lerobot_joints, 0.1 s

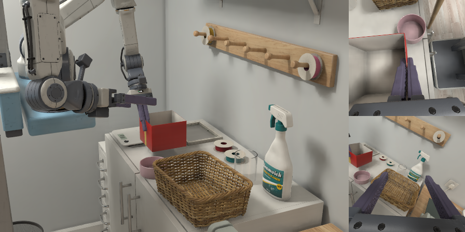R joints 101 25 138 55 83 -2, 443 -387 349, 90 34 -29, 41 -87 26, 80. L joints -4 46 128 84 32 12, 608 34 117, 0 -53 -85, -100 0 0, 2. Torso joints 805. Camera 127 -1353 663, 37 87 -33, 92 -39 0
{"right_j1.pos": 101.0, "right_j2.pos": 25.2, "right_j3.pos": 138.1, "right_j4.pos": 55.3, "right_j5.pos": 82.6, "right_j6.pos": -1.5, "right_grip.pos": 100, "left_j1.pos": -3.7, "left_j2.pos": 45.8, "left_j3.pos": 127.8, "left_j4.pos": 83.8, "left_j5.pos": 32.3, "left_j6.pos": 11.9, "left_grip.pos": 3, "t1.pos": 805.0}

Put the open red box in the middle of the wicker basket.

{"right_j1.pos": 101.0, "right_j2.pos": 25.2, "right_j3.pos": 138.1, "right_j4.pos": 55.3, "right_j5.pos": 82.6, "right_j6.pos": -1.5, "right_grip.pos": 100, "left_j1.pos": -7.0, "left_j2.pos": 36.2, "left_j3.pos": 129.6, "left_j4.pos": 74.7, "left_j5.pos": 33.3, "left_j6.pos": 26.4, "left_grip.pos": 0, "t1.pos": 805.0}
